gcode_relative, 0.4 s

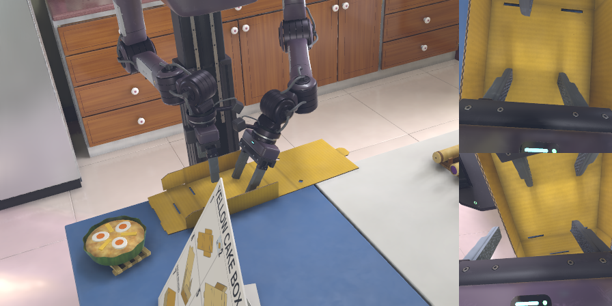R 341 -156 831, -1 0 -100, 100 -8 -1, 110. L 382 -82 778, 2 -51 -86, -100 -3 0, 70. Base. Camera 1396 -458 1534, -81 28 -53, 38 92 -9

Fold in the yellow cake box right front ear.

T1 G91 G1 X26.6 Y-15.8 Z0.5 A-0.1 B-0.5 C-15.1 S61.6
T2 G91 G1 X0.0 Y0.0 Z0.0 A0.0 B0.0 C0.0 S69.8
